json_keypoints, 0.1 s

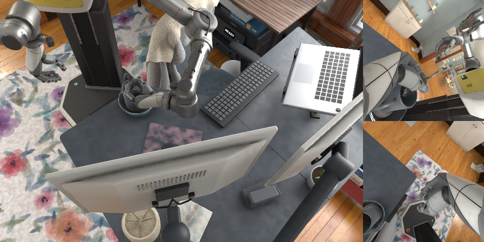R 440 86 256, -34 39 -85, 62 -59 -52, 20, tips 16 33 135, 25 69 135, 7 69 135, -12 69 131. L 419 327 200, -80 -59 -3, -58 78 23, 0, tips 19 -44 122, 19 -58 123, 7 -47 76, -11 -44 67. Camera 1067 512 1095, -48 1 -88, -5 100 3
{"right": {"points": [480.8, 39.2, 358.2, 427.3, 98.1, 266.2, 452.1, 74.6, 245.4], "thumb": [15.6, 32.9, 134.6], "index": [25.1, 68.9, 135.1], "middle": [6.9, 69.4, 135.3], "ring": [-11.5, 68.9, 131.3]}, "left": {"points": [515.4, 398.8, 203.9, 413.2, 335.2, 202.8, 424.8, 319.6, 198.1], "thumb": [18.6, -44.2, 122.1], "index": [19.4, -57.6, 123.2], "middle": [7.0, -46.7, 76.0], "ring": [-10.5, -43.7, 67.3]}}

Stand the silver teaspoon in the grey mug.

{"right": {"points": [480.3, 39.2, 358.4, 426.6, 98.3, 266.5, 451.8, 74.5, 245.4], "thumb": [15.1, 32.8, 134.5], "middle": [6.9, 69.2, 135.3], "ring": [-11.5, 69.0, 131.3]}, "left": {"points": [515.6, 398.4, 174.1, 413.4, 334.8, 172.9, 425.1, 319.3, 168.2], "thumb": [18.9, -47.2, 120.4], "index": [19.9, -54.4, 121.8], "middle": [6.9, -47.2, 75.6], "ring": [-10.6, -43.6, 67.4]}}
